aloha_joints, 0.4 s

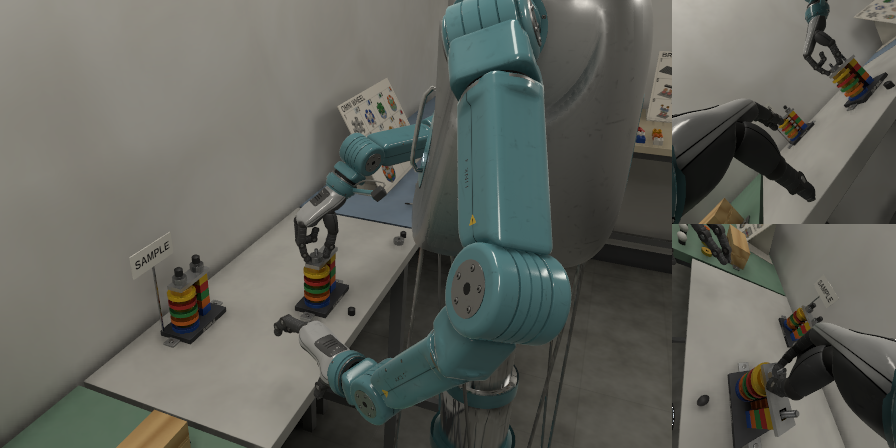R joints 19 23 -60 104 12 -58 24, 351 -19 127, 0 0 -100, 77 64 0, 14, tips 16 26 125, 15 65 127, 7 44 70. L joints -20 48 -40 86 35 37 -5, 274 250 82, 55 -33 -77, -66 40 -64, 96, tips 15 12 123, 21 -106 124, 4 -106 125. Torso joints 503. Base. Camera -36 970 710, 30 -85 -44, -94 -33 0
[-0.354, 0.832, -0.693, 1.499, 0.606, 0.646, -0.086, 1.00, 0.015, 0.012, 0.123, 0.021, -0.106, 0.124, 0.004, -0.106, 0.125, 0.338, 0.397, -1.049, 1.807, 0.217, -1.016, 0.427, 0.15, 0.016, 0.026, 0.125, 0.015, 0.065, 0.127, 0.007, 0.044, 0.070, 0.503, 0.000, 0.000, 0.000]

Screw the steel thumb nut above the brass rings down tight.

[-0.354, 0.832, -0.693, 1.499, 0.606, 0.646, -0.086, 1.00, 0.015, 0.012, 0.123, 0.021, -0.106, 0.124, 0.004, -0.106, 0.125, 0.338, 0.396, -1.049, 1.807, 0.217, -1.017, 0.427, 0.13, 0.000, 0.028, 0.125, 0.030, 0.064, 0.127, 0.007, 0.044, 0.069, 0.503, 0.000, 0.000, 0.000]
